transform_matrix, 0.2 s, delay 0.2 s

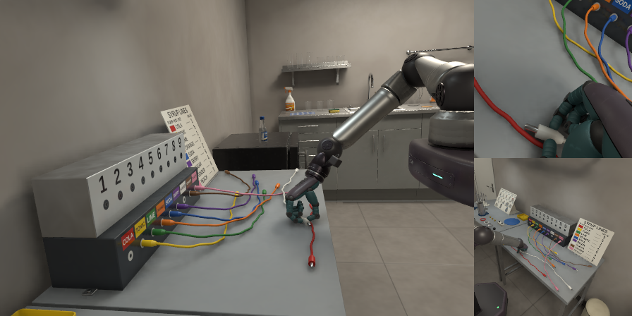R 379 -213 0, -6 26 -96, 98 20 0, 7, tips 17 26 106, 19 53 109, 6 44 74, -10 40 66, -21 39 60. Base. Camera 486 750 416, 7 -97 -21, -100 -6 -7
matrix: -0.192 0.980 -0.058 0.379 0.944 0.201 0.262 -0.213 0.268 -0.004 -0.963 0.000; gripper: 0.007; thumb: 0.017 0.026 0.106; index: 0.019 0.053 0.109; middle: 0.006 0.044 0.074; ring: -0.010 0.040 0.066; little: -0.021 0.039 0.060
base: 0.000 0.000 0.000

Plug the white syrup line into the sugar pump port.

matrix: -0.193 0.980 -0.055 0.379 0.943 0.201 0.264 -0.212 0.269 -0.001 -0.963 0.040; gripper: 0.000; thumb: 0.019 0.048 0.097; index: 0.023 0.036 0.095; middle: 0.006 0.044 0.069; ring: -0.010 0.040 0.062; little: -0.021 0.039 0.056
